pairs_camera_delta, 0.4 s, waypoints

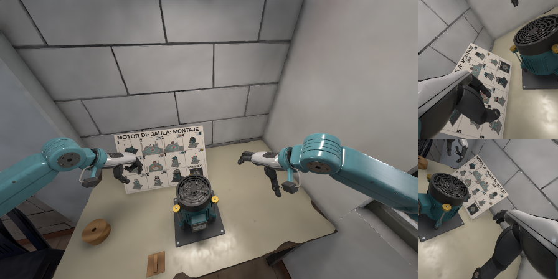R 164 132 482, 0 77 63, -58 -52 63, 96, tips 15 -32 111, 22 125 111, 4 126 112. L -289 139 529, -1 78 63, -56 52 -64, 20, tips 15 -23 124, 15 -71 126, 6 -44 74. Base. Camera 1430, 0 -78 -63

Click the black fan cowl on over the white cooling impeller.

done
